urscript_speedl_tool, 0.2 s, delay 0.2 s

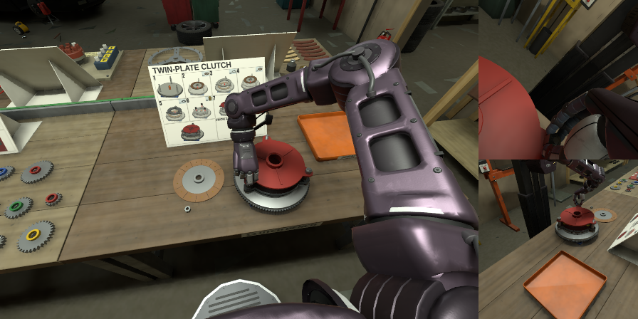R 29 474 306, -1 100 -1, 16 0 -99, 10, tips 13 28 104, 20 49 105, 5 51 106, -9 36 47, -18 35 43. Base. Head -13 52. Camera 1449, 0 79 62, 100 0 0

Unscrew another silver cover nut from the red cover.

speedl(in_tool([0.000, 0.000, 0.000, 0.00, 0.00, 0.00]), a=5)
rq_move(217)
set_thumb([0.015, -0.045, 0.010])
set_index([0.005, 0.021, 0.005])
set_middle([0.000, 0.031, 0.010])
set_ring([0.000, 0.000, 0.000])
set_little([0.000, 0.000, 0.000])
set_base([0.000, 0.000, 0.00])
set_head([0.00, 0.00])
